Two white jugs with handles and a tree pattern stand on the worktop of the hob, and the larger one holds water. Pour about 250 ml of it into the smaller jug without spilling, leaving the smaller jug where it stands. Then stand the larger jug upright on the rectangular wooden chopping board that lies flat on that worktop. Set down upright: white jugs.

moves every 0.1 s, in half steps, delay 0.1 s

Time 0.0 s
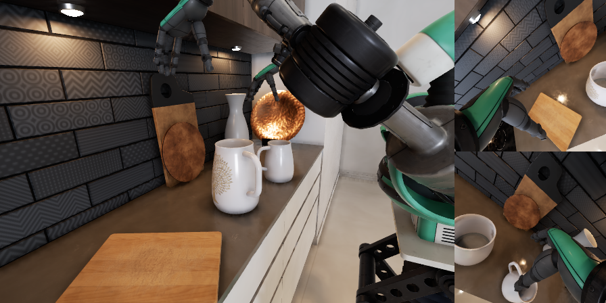C516 R534515483501600500415500552096t515488623i521606624m504606625r487607622l472604602e624512491 L476490389500600500586500448096t515512623i521394624m504394625r487393622l472396602e529495320

hold
Rt507504501i500503499m500501500
Rt537527501i501509496m500509499r500504499
Rt558557487i503525486m500522495r499513495l497504497
Rt551582467i505531479m500539482r497528485l494509493
Rt512589453i505530475m500536479r495531480l490516486
Rt486563463i503515485l491516485
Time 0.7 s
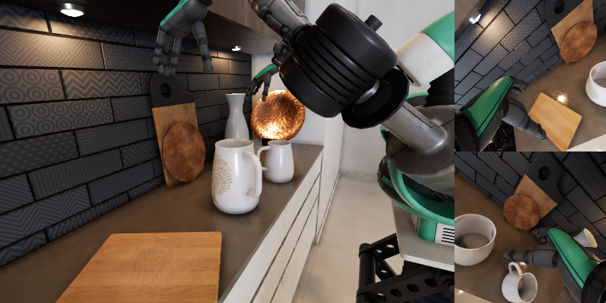C516 R534515483501600500415500552066t579554604i525633608m504638615r486627613l468608600e624512491 L476490389500600500586500448096t515512623i521394624m504394625r487393622l472396602e529495320

Ri501506493m501509491r498512489l493513486
Rt486511495i500503496l497506493
Rt492504499
R504496500498500504500l499502497
R509488499494500509500t497501500
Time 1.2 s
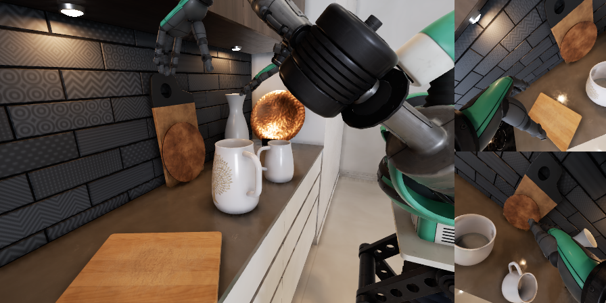C516 R534515483501600500415500552029t557603576i526640601m505653602r483645598l461621588e624512491 L476490389500600500586500448096t515512623i521394624m504394625r487393622l472396602e529495320

R522476501487500517500t500501498
R532462499477500528500
R541450494468502539500
R543444485462502545500
R540444473456500546500
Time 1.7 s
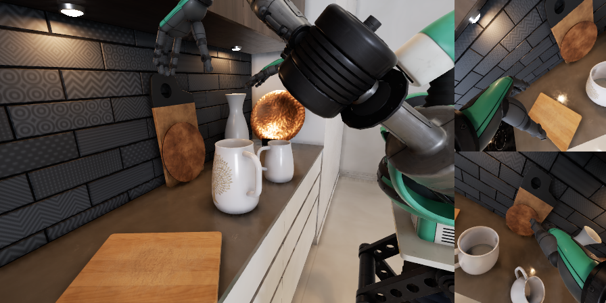C516 R539508482482597486416492553028t556604574i526640601m505653602r483645598l460621588e633515495 L475490389500600500586500448096t515512623i521394624m504394625r487393622l472396602e529496320

R531446459452498544500
R522452449449496539500
R514460439447496535500
R507466435442494529500
R503472432439490524500e529520501
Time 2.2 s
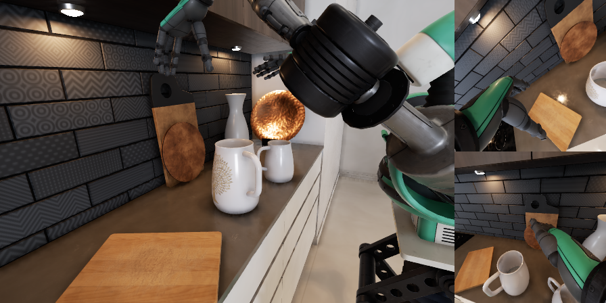C516 R545495470451571450420485558028t556604574i526640601m505653602r483645598l460621588e648523498 L476490389500600500586500448096t515512623i521394624m504394625r487393622l472396602e529496320

R497476434436488518500
R493480436436488514500
R491482440435488510500
R489488444438488506500
R485492448437488501500
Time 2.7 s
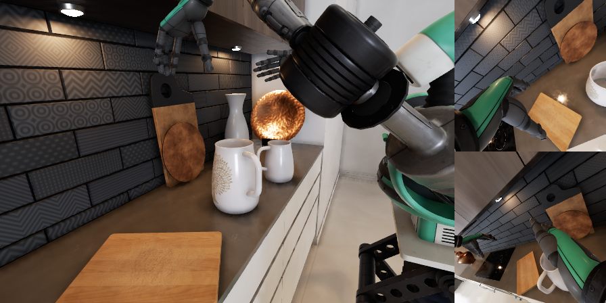C516 R544487452449526418416504554028t556604574i526640601m505653602r483645598l460621588e652529499 L476490389500600500586500448096t515512623i521394624m504394625r487393622l472396602e529496320

R482496452436486500500
R482500459437486497500
R481502462436486492500
R480506468437488490500
R478510469439488489500
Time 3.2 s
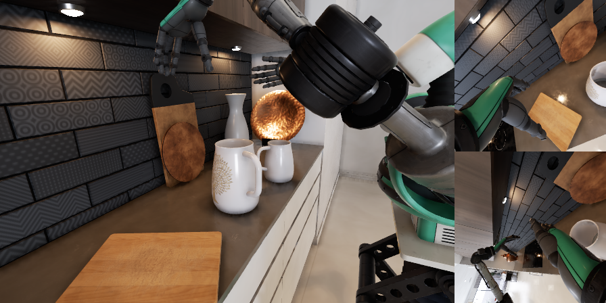C516 R540484440458478412411531534028t556604574i526640601m505653602r483645598l460621588e649533499 L476490389500600500586500448096t515512623i521394624m504394625r487393622l472396602e529496320

R477516474439488489500e486506500
R473520479439488486500
R476520484448490485500
R483518487459492488500
R488514491469494491500
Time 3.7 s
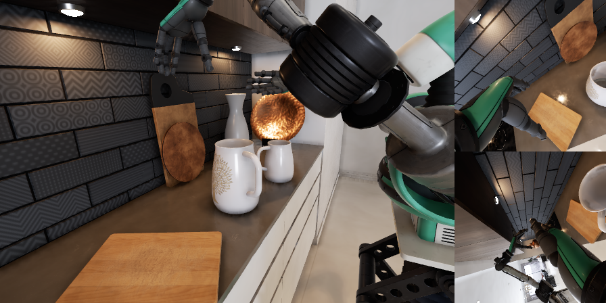C516 R534487434461440430415552503028t556604574i526641601m505653602r483645598l460621588e645535499 L476490389500600500586500448096t515512623i521394624m504394625r487393622l472396602e529496320

R488512489473494491500e501456497 L502498499
R487516487469494488500e506426494 Le500498500
R479528489457494484500e500432493
R474546488445492480500e480464494
R468558489440492476500l500502497
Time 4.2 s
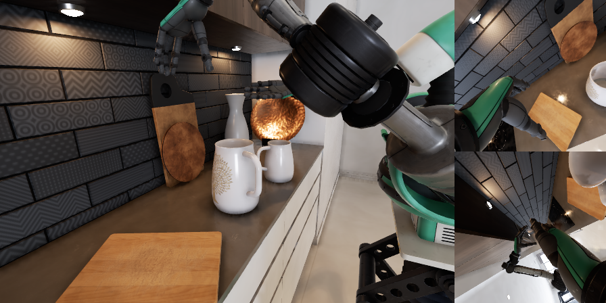C516 R531490432458425448421558481028t556604574i526641601m505653602r483645598l460621588e644524498 L476490389500600500586500448096t515512623i521394624m504394625r487393622l472396602e529495319

R467562488442492475500
R468560487442492475500
R473564484442494475500
R478576480441496473500
R481588477442496470500e453526492
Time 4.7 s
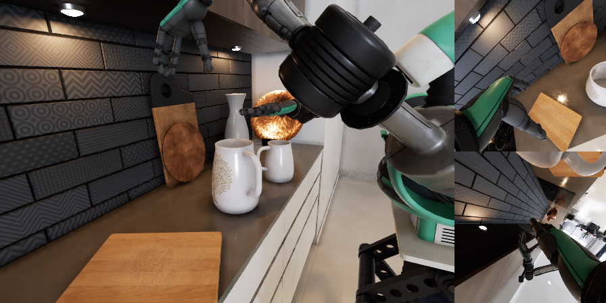C516 R522505430443419487436554446028t556604574i526641601m505653602r483645598l461621588e634526497 L476490389500600500586500448096t515512623i521394624m504394625r487393622l472396602e529496320

R482596476442498470500
R485598476444500471500
R487602475443500469500
R492602472443500469500e460558485
R505612466443504469500e460562480
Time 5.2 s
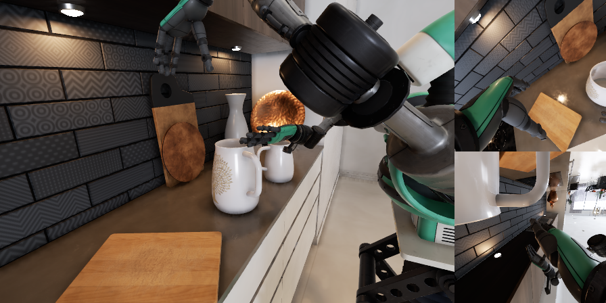C516 R517530426424440523448536422028t556604574i526641600m505653602r483645598l461621588e622537495 L476490389500600500586500448096t515512623i521394624m504394625r487393622l472396602e529495319

R518622461445506468500e464568475
R528626457448508469500e470576471
R528620462451508469500e478576469
R524608466457508472500e487570471
R515594479466508479500e494556478
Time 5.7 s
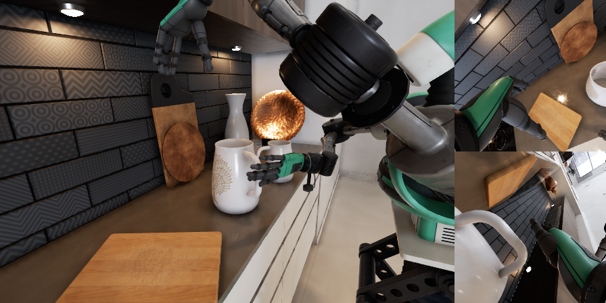C516 R522564416414484549450508414028t556604574i526641600m505653602r483645598l461621588e613558487 L476490389500600500586500448096t515512623i521394624m504394625r487393622l472396602e529496319

R505574497477504486500
R496556512488502491500
R493534516
R494518513
R497506507
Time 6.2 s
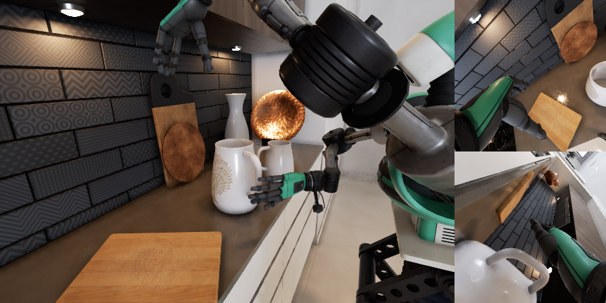C516 R522580417415500553447500415028t556604574i526641600m505653602r483645598l461621588e615564485 L476490389500600500586500448096t515512623i521394624m504394625r487393622l472396602e529495319

hold
hold
R498500508
R495500519
R491500531
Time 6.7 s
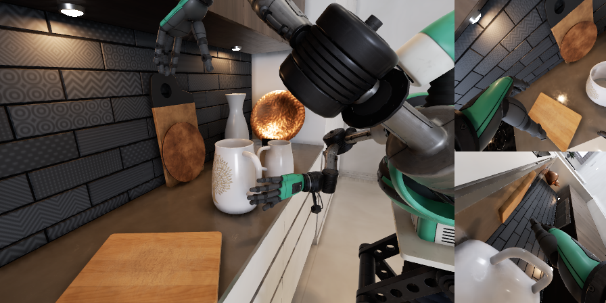C516 R521581419415500552448500415028t556604574i526641600m505653602r483645598l461621587e616563486 L476490389500600500586500448096t515512623i521394624m504394625r487393622l472396602e529495319

R488500538
R486500542
R485500540
R483500534500498500500
R485500526
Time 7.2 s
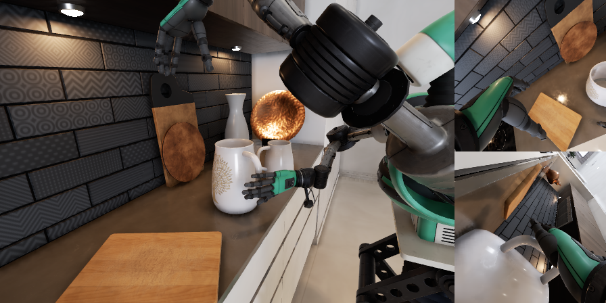C516 R518581428415500552448500415028t556604574i526641600m505653602r483645598l461622587e620561489 L476490389500600500586500448096t515512623i521394624m504394625r487393622l472396602e529495319

R489500516l499502497e501488506
R495500510
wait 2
R500498500
hold
Rl500501499
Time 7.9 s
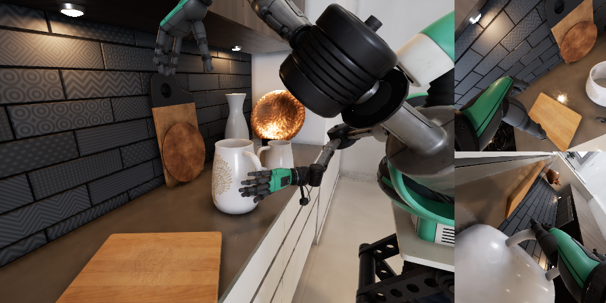C516 R516581431414500552448500414028t556604574i526641600m505653602r483645598l460621587e621559490 L476490389500600500586500448096t515512623i521394624m504394625r487393622l472396602e529496320

Rt501499501i500496503m500497504r500499500
Rt504497502i498473513m500480514r501490508l500498501
Rt504496503i497451510m500453517r502466516l503481511
Rt506494504i498447498m500444506r503450510l506461511
Rt505495503m500455495r503450499l507454502
Rt503497503m500476493r502469494l504469495
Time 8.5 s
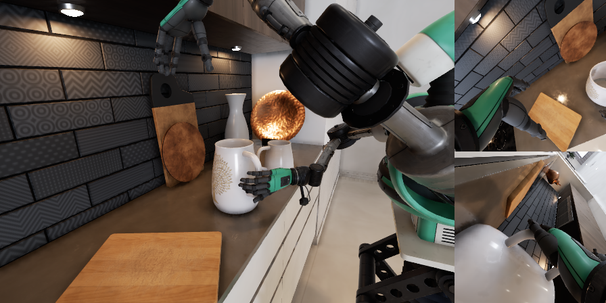C516 R516581431414500552448500414000t560600577i523593612m505608619r485612613l463602598e621559490 L476490389500600500586500448096t515512623i521394624m504394625r487393622l472396602e529496320

Rt503496503i500497498m500490496r501486497
Rt502498502r500494498l501493497
Rt510496496i499494504m499493504r500493504l498494503
R501500506498500501500t522490490i500493504m498493504r498493504l497495504
Rt525486489i501491500m499493504r499491502l497496503
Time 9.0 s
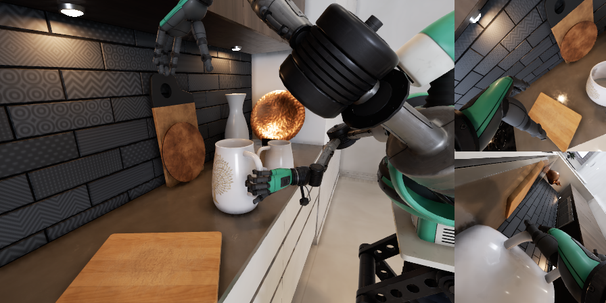C516 R516581430414500552448501414000t569594578i523578608m504582614r487577609l466570595e621559490 L476490388500600500586500448096t515512623i521394624m504394625r487393622l472396602e529496320

Rt529477489i501488495m501486495r500487495l499496501
Rt527468492i500488495m501487494r501487495l499497501
Rt523467493i499489494m501487494r502488494l499497501
Rt517468492i498490493m500488493r502489493
Rt512471491i499490493m500489492r502489492l500497500
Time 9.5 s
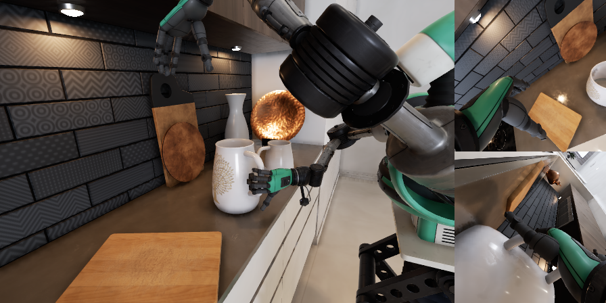C516 R516581430414500552448501414000t607561565i523563603m504565610r487561605l464567597e621559490 L476490388500600500586500448096t515512623i521394624m504394625r487393622l472396602e529496320

Ri499491492m500489492r501490492l500497501
Ri499492492m501491491r501491491l499497501
Ri499493492m501491491r501492491l499497501
Rm501492490r501493492l499496501
Rm500493490r501496496l500496501
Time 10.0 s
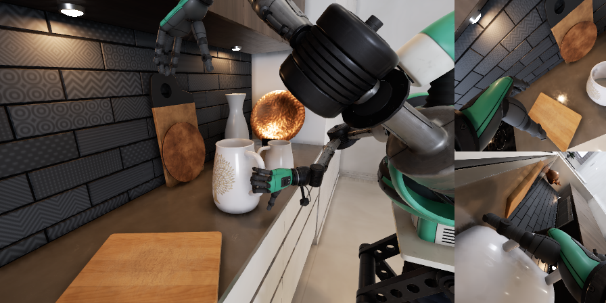C516 R516581430414500552448500414002t619532556i522550591m505549596r489546592l463564599e621559490 L476490388500600500586500448096t515512623i521394624m504394625r487393622l472396602e529496320

Ri500498498m500494490l500495501
Rt502488495i499493500m500492497r501493496l504495502
Rt503484492i499495491m500496489r500495490l507490495
Ri498495491m500496489r500496491l506491495
Ri497496490m500497489r500499495l502494495
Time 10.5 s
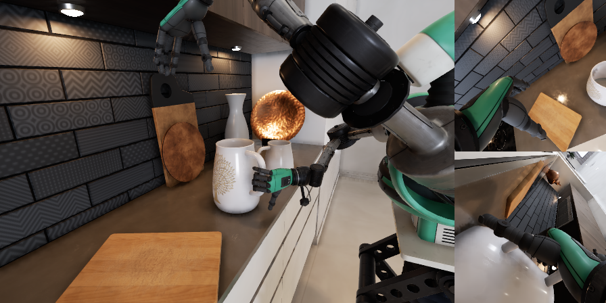C516 R516581430414500552448500414002t621523552i521542587m505537584r490538585l466556600e621559490 L476490388500600500586500448096t515512623i521394624m504394625r487393622l472396602e529496320

R499500506i497497491m500498490l500497499
Rt500499500i498498490m500499490r500499498l500497498
Ri499499493m500499490r500499495l500496498
Ri500499497m500500490l500497498
Ri500500499m500502493l500497498
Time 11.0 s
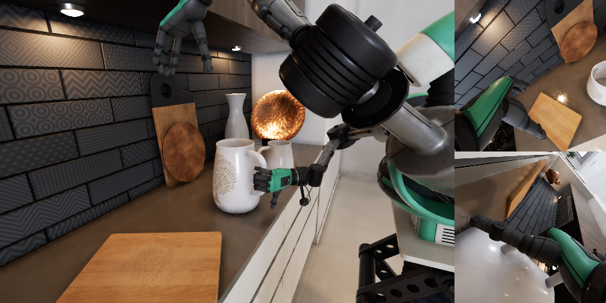C516 R516581431415500552448500415006t622516548i518538571m505535566r490537577l468548594e621559490 L475490388500600500586500448096t515512623i521394624m504394625r487393622l472396602e529496320

Rm500504497l500497498
Rm500506502l500497498
Rm500507503
Rm500507503l499498499
Rm501507503l498498499
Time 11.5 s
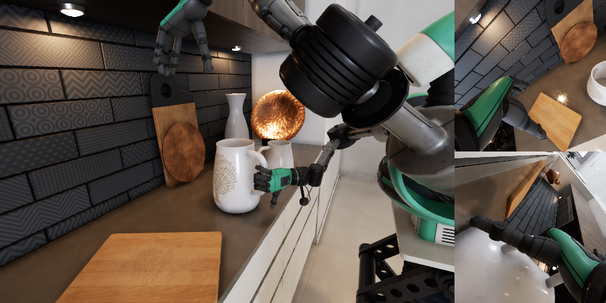C516 R516581431415500552448501415008t622516548i518538571m505539562r490536575l469546592e621559490 L476490389500600500586500448096t515512623i521394624m504394625r487393622l472396602e529496320

R498496501i500500499m501507503
R498492501498500501500i500500498m500507503
R498486501501500502500l498497499
R497478502502500503500l497497499
R497468502505500504500m499506502
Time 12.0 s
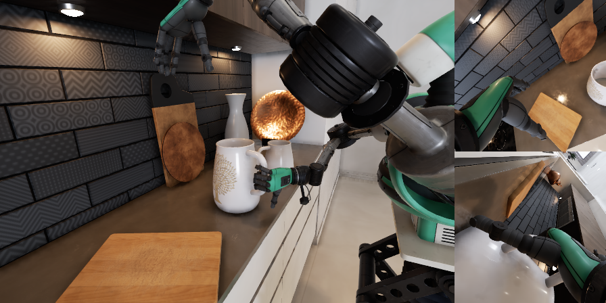C516 R516581431415499552448502415009t622516548i518539571m506540564r490536575l468547593e622558491 L476490389500600500586500448096t515512623i521394624m504394625r487393622l472396602e529496320

R498460501506500506500m499506501r500499498l497498499
R501454497508498505500m498505499r500499496l496497499
R502450496509498504500r500499495
R502448496510498505500m498504498r500499495
R502450499510500505500i500499498m499504498l496496498
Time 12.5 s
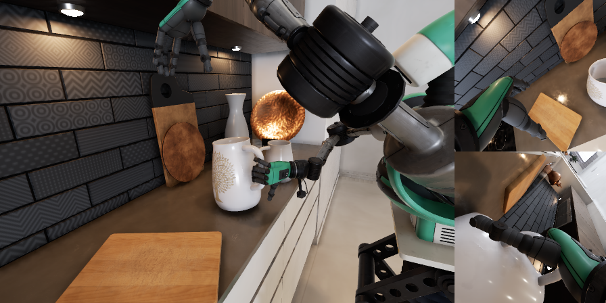C516 R515572433415492551448505415009t622516548i518540571m505540564r490536572l467549594e622554492 L475490389500600500586500448096t515512623i521394624m504394625r487393622l472396602e529496320

R500456500509500504500m500505499l495496498e496472505
R500460500509500504500m501505501r500500497
R502466499i499499500m502506502l505492494
R502468499509500506500m501507503r500500496
R500474500
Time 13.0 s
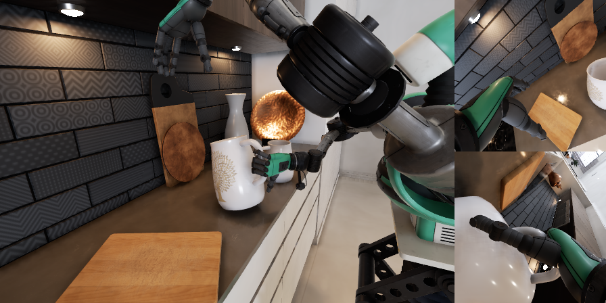C516 R515566433414490551448508415009t622516548i519539570m506539563r490535572l469549595e621551493 L475490389500600500586500448096t515512623i521394624m504394625r487393622l472396602e529495319

Rm499507503
R503488501510500505500m497507503
hold
R503486501511500507500
R502486499512500509500
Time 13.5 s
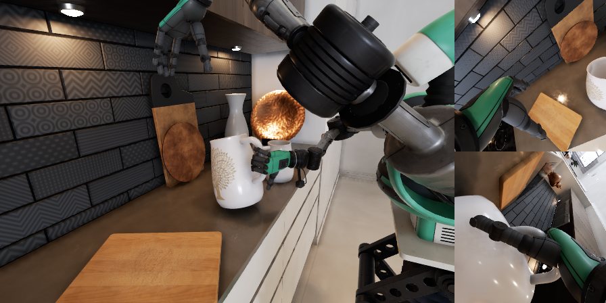C516 R514564433414490551449508415008t622516548i518539571m506538564r491534573l471546594e621550493 L475490389500600500586500448096t515512623i521394624m504394625r487393622l472396602e529495319

R502488496514500508500
R502490496
hold
hold
hold
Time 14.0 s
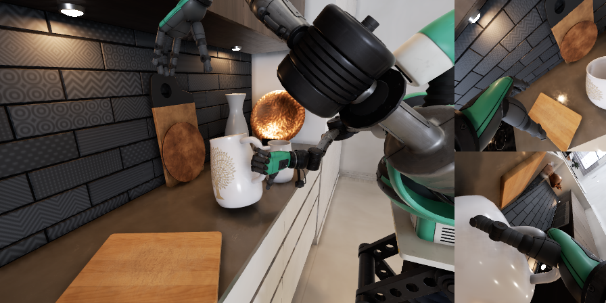C516 R514564433414487550449510415008t622516548i518539571m505538564r491534573l471546594e621550493 L475490389500600500586500448096t515512623i521394624m504394625r487393622l472396602e529495319

hold
R503486498510500508500
R505482497
R505482497
R505484497510500505500
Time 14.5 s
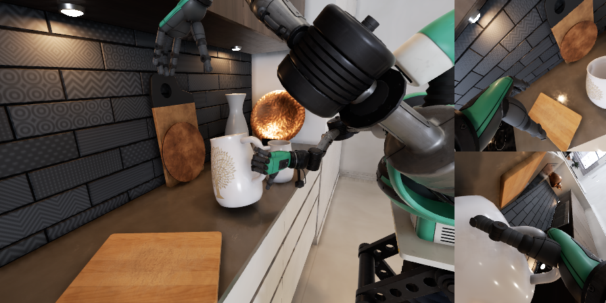C516 R515563433415487550448509415008t622516548i518539571m505538564r491534573l471546594e621550493 L475490389500600500586500448096t515512623i521394624m504394625r487393622l472396602e529495319

hold
hold
R502488499t500501501m500502500r500499497l502495496
Rt500499500i503500492m500503499r500499489l504493492
Rm500504499r500499489
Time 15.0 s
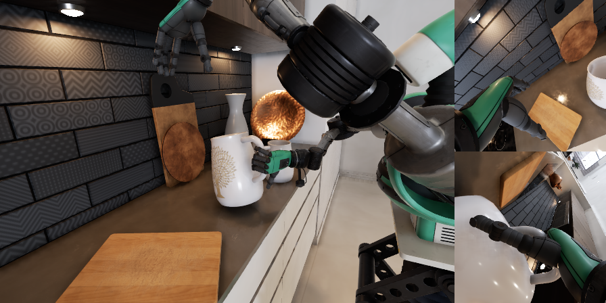C516 R515563433415487550448510415008t622516548i518539571m505538564r491534573l471546594e621550493 L475490389500600500586500448096t515512623i521394624m504394625r487393622l472396602e529495319

Rt500500499
Rm499507503l503495494
Rm498507503l503494494
Rm497507503l503494493
Rm497507503
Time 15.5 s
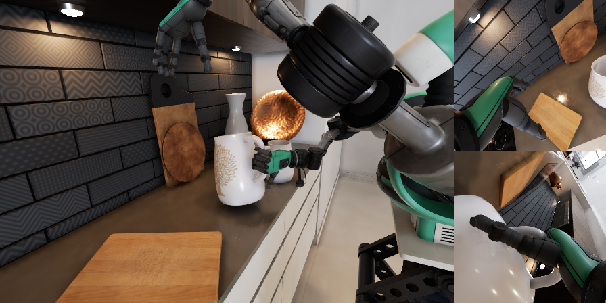C516 R515563433415487550448510415007t622516548i521540565m506537563r491532570l472542591e621550493 L475490389500600500586500448096t515512623i521394624m504394625r487393622l472396602e529495319

hold
hold
hold
hold
R506482501509500504500
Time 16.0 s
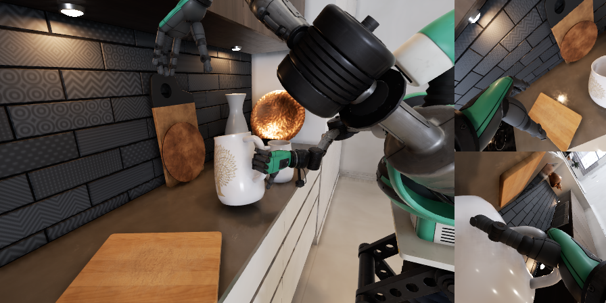C516 R515563433415486550448509415007t622516548i521540565m505537563r491532570l473541591e621550493 L475490389500600500586500448096t515512623i521394624m504394625r487393622l472396602e529495319

R509474504508502502500
R514458508504504500500
R519446512501506497500
R519436516496512498500e505460509
R517432516495518496500e493458504
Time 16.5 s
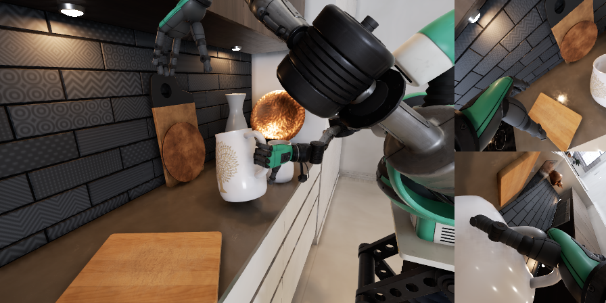C516 R517558435415491553447508416007t622516548i521540565m505537563r491532570l473541591e623546494 L475490389500600500586500448096t515512623i521394624m504394625r487393622l472396602e529495319

R511432514492524495500e481460500
R508436514491526494500e471464492
R507442515491528496500e468468489
R507446515491530496500e464472487
R505450516492530498500e462474484
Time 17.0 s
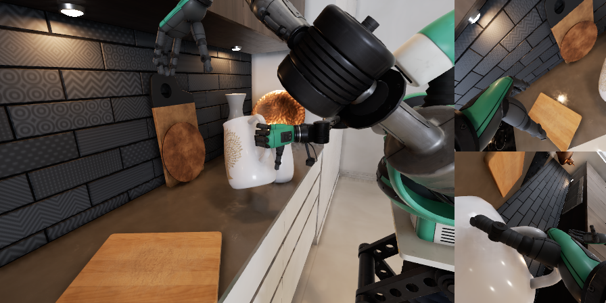C516 R520545440427506568432502427007t622516548i521540565m505537563r491532570l473541591e619538494 L475490389500600500586500448096t515512623i521394624m504394625r487393622l472396602e529496320

R505452516492528498500e467474485
R506456517492530498500e467476485
R507456519489530497500e469476484
R507460519489530497500e468482482
R507460519487528498500e474482485
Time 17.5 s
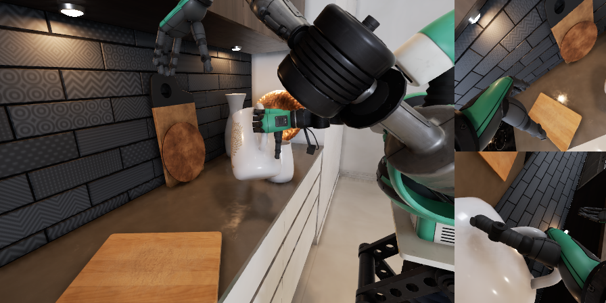C516 R521537446447519583415495447007t622516548i521540565m505537563r491532569l473541590e611533490 L475490389500600500586500448096t515512623i521394624m504394625r487393622l472396602e529496319

R508464521486526500500e481482488
R511466521484524501500e484486489
R513468520481524500500e486492492
R514468522479522501500e491488494
R514468522478522502500e497488499
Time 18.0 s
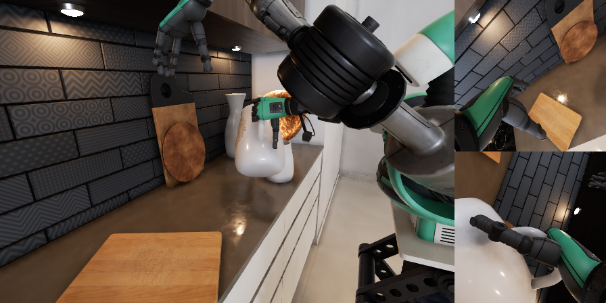C516 R523530454468536588405487471007t622516548i521540565m504537563r491532569l474540589e607530487 L475490389500600500586500448096t515512623i521394624m504394625r487393622l472396602e529496320

R518470524479520504500e498488497
R522472524476518503500e503494501
R523472526474516504500i501500497m502505501r500500493l501496495e507496503
R526474526472514508500i501500496m502507502r500500492l501495494e514498508
R529480527472512508500i502500496m503507503r500500492l501495493
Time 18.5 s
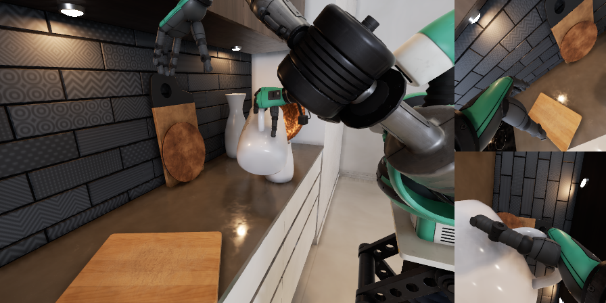C516 R527526460479552583403479489007t622516548i521540565m505537563r491532568l474540588e608530488 L475490389500600500586500448096t515512623i521394624m504394625r487393622l472396602e529495319

R530480526472508508500i502501496r500500492l501495494
R528484523474504507500m499507503r500500492l500495494
R528488518476500508500m497507503r500500492l500496494
R527492516478500506500
R525492513477500505500
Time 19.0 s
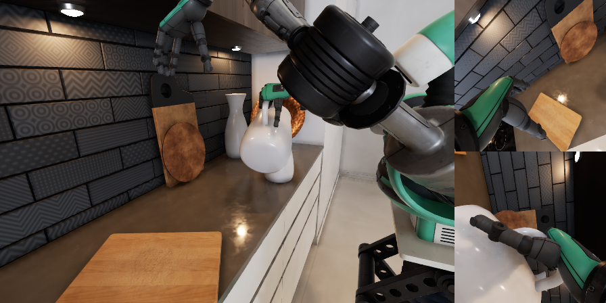C516 R533526467479568570404471500008t622516548i524540563m507537563r491532563l475534582e616534492 L475490389500600500586500448096t515512623i521394624m504394625r487393622l472396602e529496320

R521494511479498504500
R516492507480498503500
R514492503484500501500
R510490501486500500500
R508490497490500499500
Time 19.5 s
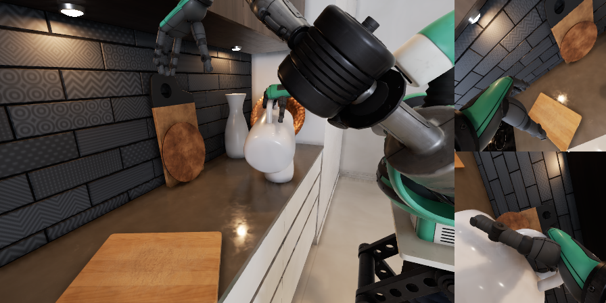C516 R537528471476577559406467504008t622516548i524540563m506538564r491532561l475534580e623537495 L475490389500600500586500448096t515512623i521394624m504394625r487393622l472396602e529496320

R505488497492500498500
hold
R503496498498500501500m499504498r500500495l500498497
Rm498504498r500500494l499497495
R504494495r500500493l499497494
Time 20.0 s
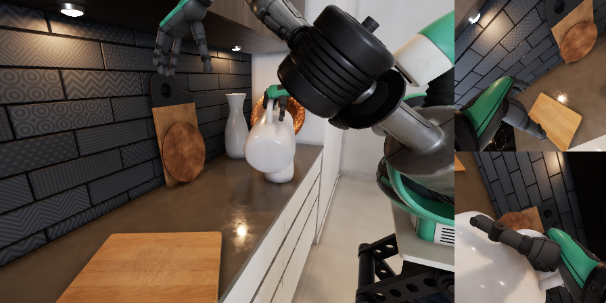C516 R537528471476579556406467505008t622516548i524540563m506538564r491532560l475533579e624538495 L475490389500600500586500448096t515512623i521394624m504394625r487393622l472396602e529496320

Rm498506501r500501494l499497495
Rm498507503r500501494l499497495
R504498495500500500500l499497495
Rm499507503l498498494
Rm500507503l498498494
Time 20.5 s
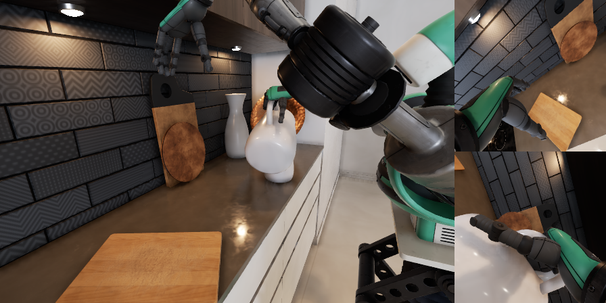C516 R537530472475578557406466504008t622516548i524540563m504537564r491533556l474529572e625540496 L475490389500600500586500448096t515512623i521394624m504394625r487393622l472396602e529496320

Rm501507503l498498494
R504486495m501507503l498498495
Rm501507501l499498495
Rm501505499l499499494
R505484492496500498500m501502495l499499494
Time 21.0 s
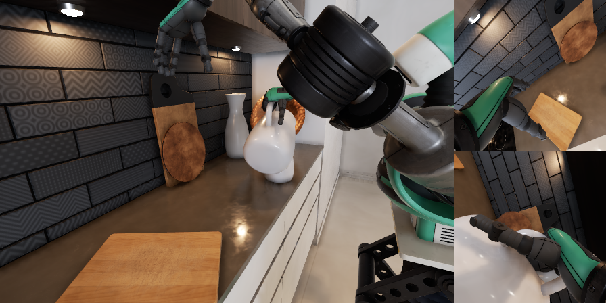C516 R537530472475578558406466504009t622516548i524539563m506540569r491532554l472528567e625539496 L475490389500600500586500448096t515512623i521394624m504394625r487393622l472396602e529496320

R505482492m500500491l499499494
R505478492493500497500m498500491l499499494
R506480491m497501491l499499494
R505480492495500496500m496501491l499499494
R505474490495500496500l499500494
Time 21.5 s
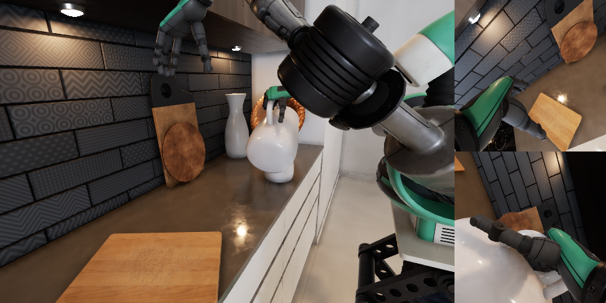C516 R537529471475579556406467505008t622516548i524539561m505538566r491532552l471527561e625539496 L475490389500600500586500448096t515512623i521394624m504394625r487393622l472396602e529496320

R505476490495500496500
hold
Rm503506501l499500496
Rm504507503l499500495
Rl499500494
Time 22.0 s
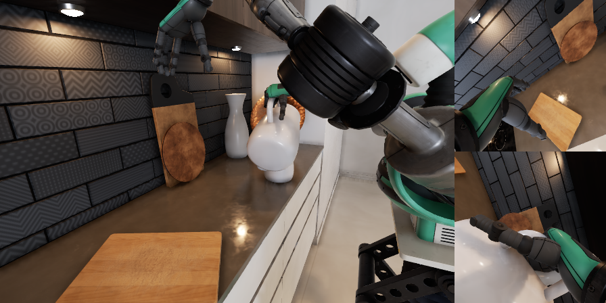C516 R537527471476580555406468505007t622516548i524539562m504536563r491532552l471527558e623538495 L475490389500600500586500448096t515512623i521394624m504394625r487393622l472396602e529496320

R504486495497500495500m502507503
Rm500506501
Rm498504498
hold
Rm497499492
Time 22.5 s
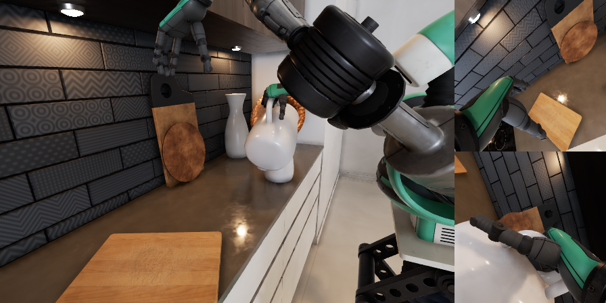C516 R537527471477581554405469505009t622516548i524539562m507541569r492532552l471527557e623538495 L475490389500600500586500448096t515512623i521394624m504394625r487393622l472396602e529496320

Rm496500491
R504488495
R503492493m497501491
Rm499501491l499500496
Rm502501491
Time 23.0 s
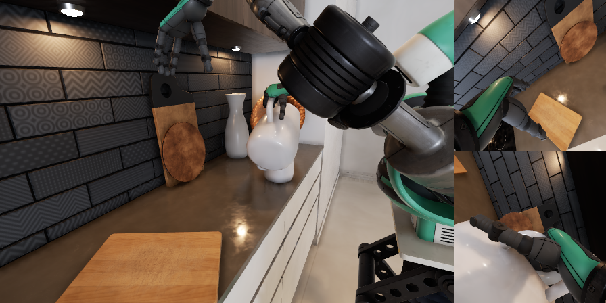C516 R537528471477581554405469505008t622516548i524539562m503538566r491532551l471527555e623538495 L475490389500600500586500448096t515512623i521394624m504394625r487393622l472396602e529496320

hold
hold
R505488497497498499500
R505490497497496499500
R506492499497492502500
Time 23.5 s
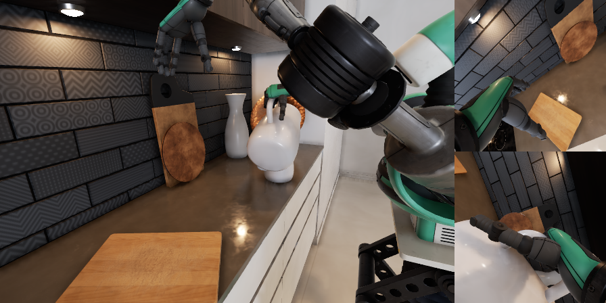C516 R537528471476580554405468505007t622516548i524539561m505536563r492532551l471527555e623538495 L475490389500600500586500448096t515512623i521394624m504394625r487393622l472396602e529496320

R509494499496490505500
R510494501494488506500
R509494499494486506500
R509494499495486508500
R510494501495488508500
